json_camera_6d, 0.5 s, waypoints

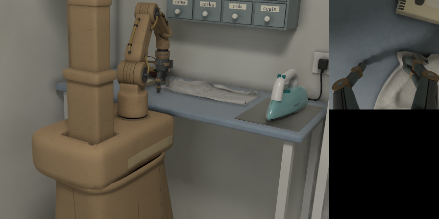R -12 -93 1828, -3 95 30, 30 -28 91, 72, tips 0 -42 122, 10 45 122, -10 44 123. Camera 472, 3 -95 -30
{"arm": {"position": [-0.012, -0.093, 1.828], "rotation": [-0.954, -0.112, 0.276, 0.297, -0.279, 0.913], "gripper": 0.072, "thumb": [0.000, -0.042, 0.122], "index": [0.010, 0.045, 0.122], "middle": [-0.010, 0.044, 0.123]}}

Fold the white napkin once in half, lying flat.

{"arm": {"position": [-0.010, -0.106, 1.824], "rotation": [-0.952, -0.118, 0.284, 0.306, -0.279, 0.910], "gripper": 0.070, "thumb": [0.000, -0.042, 0.122], "index": [0.010, 0.042, 0.123], "middle": [-0.010, 0.042, 0.124]}}
